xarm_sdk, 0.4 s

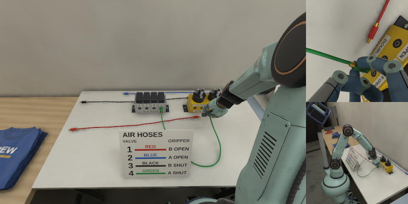R 410 -219 81, 28 -8 -96, 92 -24 29, 19, tips 0 28 100, 12 1 142, -12 2 142. Base. Camera 50 193 670, 66 -15 -74, -22 -98 0
arm.set_servo_cartesian([409.7, -218.7, 80.6, 162.9, 0.5, 75.3])
arm.set_gripper_position(113)
arm.move_thumb(0.0, 28.1, 100.1)
arm.move_index(12.1, 1.5, 141.9)
arm.move_middle(-11.9, 1.8, 142.0)
base.move(0.0, 0.0, 0.0)

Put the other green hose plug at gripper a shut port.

arm.set_servo_cartesian([416.4, -203.2, 60.8, 162.8, 0.5, 77.9])
arm.set_gripper_position(23)
arm.move_thumb(0.0, 28.0, 100.2)
arm.move_index(-4.8, -0.1, 132.6)
arm.move_middle(4.7, -0.3, 132.6)
